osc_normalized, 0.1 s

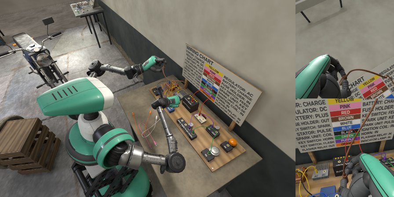R 580 -115 189, 48 49 -73, 76 -64 7, 1, tips 19 34 106, 19 56 108, 6 45 62, -11 43 56, -22 42 50. L 557 -64 452, 75 -51 -42, -37 20 -91, 0, tips 18 -35 106, 19 -55 108, 6 -45 63, -10 -43 56, -22 -42 51. Base. Camera 2 -600 984, 41 56 -72, 75 -66 -8

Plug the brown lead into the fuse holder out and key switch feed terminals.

[0.028, -0.063, -0.023, 0.009, 0.004, -0.022, 1.00, -0.003, 0.007, -0.003, 0.000, -0.006, -0.003, 0.000, 0.000, 0.000, 0.000, 0.000, 0.000, 0.000, 0.000, 0.000, -0.005, -0.017, -0.073, -0.020, 0.108, -0.039, 0.99, 0.000, 0.000, 0.000, 0.000, 0.000, 0.000, 0.000, 0.000, 0.000, 0.000, 0.000, 0.000, 0.000, 0.000, 0.000, 0.000, 0.000, 0.000]
